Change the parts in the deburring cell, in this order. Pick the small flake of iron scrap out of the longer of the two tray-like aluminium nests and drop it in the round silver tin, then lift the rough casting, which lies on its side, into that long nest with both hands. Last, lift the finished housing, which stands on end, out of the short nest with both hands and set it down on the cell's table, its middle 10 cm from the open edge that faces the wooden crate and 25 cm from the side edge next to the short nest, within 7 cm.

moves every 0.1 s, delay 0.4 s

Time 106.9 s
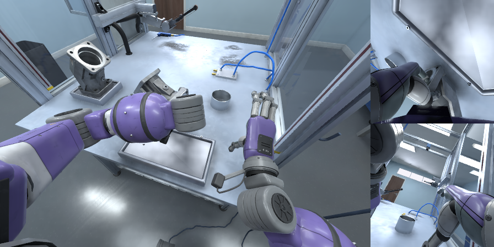C549 R540576315502556583531421553096t515464607i521630607m504630608r487631605e588592215 L486586342436525572436430467005t525460621i518439625m504441624r488436622e432570303

hold
hold
hold
L501499498
L500500500
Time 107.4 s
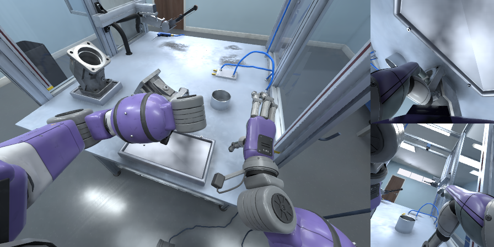C549 R540576315502556583531421553096t515464607i521630607m504630608r487631605e588592215 L486586342436525572436430468004t525460621i518439624m504441624r487436622e432570303

hold
hold
hold
L500499499t497483493i501512496m501505498r500503499
Lt499496499i501503500m500501500r500501500
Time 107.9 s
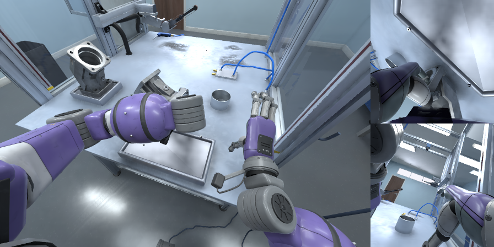C549 R540576315502556583531421553096t515464607i521630607m504630608r487631605e588592216 L486586342436525572436430468004t525460621i518440624m504441624r487437622e431570303

Lt500501500i500499500m500499500r500499500
Lt500501500i500499500m500499500r500498500
Lt499501500i500499500m500498500r500498500
Lt499502500i500499500m500498500r500497500
Lt496510501i500493500m500491500r500494500
Lt492521503i501485500m500485501r500489500
Lt489530502i502477499m500483501r500488500
Lt491530501i503479500m500481501r500486500
Lt496520500i502484500m500482500r500484500
